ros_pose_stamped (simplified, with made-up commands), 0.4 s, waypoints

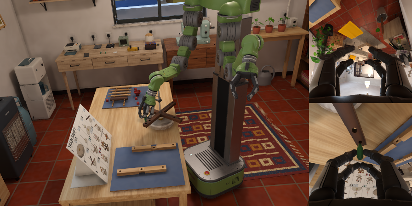R 629 125 139, 44 6 -89, -15 99 -1, 11, tips 18 -14 147, 18 13 147, -18 5 144, -18 -8 144. L 356 672 463, 54 47 -70, -66 76 0, 37, tips 19 27 146, 18 -26 146, -18 -26 146, -18 26 147. Base. Camera 1081 1455 1032, -32 -81 -50, -91 41 -7
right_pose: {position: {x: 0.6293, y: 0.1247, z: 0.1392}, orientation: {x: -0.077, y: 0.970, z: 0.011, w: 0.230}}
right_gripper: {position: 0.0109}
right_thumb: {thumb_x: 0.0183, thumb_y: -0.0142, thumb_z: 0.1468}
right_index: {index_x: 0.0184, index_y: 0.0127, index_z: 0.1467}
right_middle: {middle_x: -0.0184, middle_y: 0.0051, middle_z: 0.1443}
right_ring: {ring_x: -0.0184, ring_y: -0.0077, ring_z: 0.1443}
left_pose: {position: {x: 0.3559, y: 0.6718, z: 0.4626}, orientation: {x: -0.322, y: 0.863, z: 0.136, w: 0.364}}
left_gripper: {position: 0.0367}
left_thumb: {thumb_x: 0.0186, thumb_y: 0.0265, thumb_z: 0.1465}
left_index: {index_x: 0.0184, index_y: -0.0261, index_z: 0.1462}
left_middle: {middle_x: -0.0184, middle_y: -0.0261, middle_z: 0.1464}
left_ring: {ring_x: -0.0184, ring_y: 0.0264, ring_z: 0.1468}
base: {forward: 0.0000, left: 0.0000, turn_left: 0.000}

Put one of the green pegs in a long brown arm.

right_pose: {position: {x: 0.6297, y: 0.1245, z: 0.1342}, orientation: {x: -0.076, y: 0.971, z: 0.015, w: 0.225}}
right_gripper: {position: 0.0000}
right_thumb: {thumb_x: 0.0183, thumb_y: -0.0073, thumb_z: 0.1443}
right_index: {index_x: 0.0184, index_y: 0.0018, index_z: 0.1424}
right_middle: {middle_x: -0.0184, middle_y: 0.0018, middle_z: 0.1430}
right_ring: {ring_x: -0.0184, ring_y: -0.0051, ring_z: 0.1427}
left_pose: {position: {x: 0.3564, y: 0.6726, z: 0.4628}, orientation: {x: -0.322, y: 0.863, z: 0.136, w: 0.364}}
left_gripper: {position: 0.0361}
left_thumb: {thumb_x: 0.0186, thumb_y: 0.0249, thumb_z: 0.1464}
left_index: {index_x: 0.0184, index_y: -0.0253, index_z: 0.1461}
left_middle: {middle_x: -0.0184, middle_y: -0.0254, middle_z: 0.1463}
left_ring: {ring_x: -0.0184, ring_y: 0.0264, ring_z: 0.1467}
base: {forward: 0.0004, left: 0.0005, turn_left: -0.001}
